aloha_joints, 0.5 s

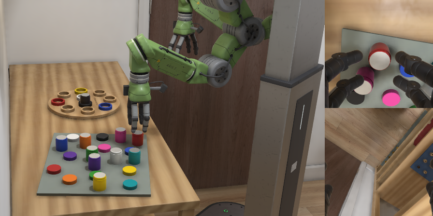R joints -17 -36 89 65 106 164 32, 410 -97 140, 0 0 -100, 0 100 0, 126, tips 18 -74 147, 18 74 147, -18 74 147, -18 -74 147. L joints 69 -39 66 91 108 161 -2, 186 467 79, 0 0 -100, -75 66 0, 40, tips 18 28 147, 18 -28 146, -18 -28 146, -18 28 146. Torso joints 682. Base. Camera -798 1706 802, 54 -75 -39, -80 -60 5
[1.201, -0.681, 1.144, 1.585, 1.892, 2.816, -0.032, 0.32, 0.018, 0.028, 0.147, 0.018, -0.028, 0.146, -0.018, -0.028, 0.146, -0.018, 0.028, 0.146, -0.294, -0.628, 1.558, 1.131, 1.843, 2.864, 0.567, 1.00, 0.018, -0.074, 0.147, 0.018, 0.074, 0.147, -0.018, 0.074, 0.147, -0.018, -0.074, 0.147, 0.682, 0.000, 0.000, 0.000]

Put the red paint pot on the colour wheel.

[1.202, -0.662, 1.056, 1.599, 2.035, 2.652, 0.112, 0.26, 0.018, 0.024, 0.146, 0.018, -0.024, 0.145, -0.018, -0.024, 0.145, -0.018, 0.024, 0.145, -0.294, -0.629, 1.561, 1.130, 1.843, 2.865, 0.566, 1.00, 0.018, -0.074, 0.147, 0.018, 0.074, 0.147, -0.018, 0.074, 0.147, -0.018, -0.074, 0.147, 0.681, 0.000, 0.000, 0.000]
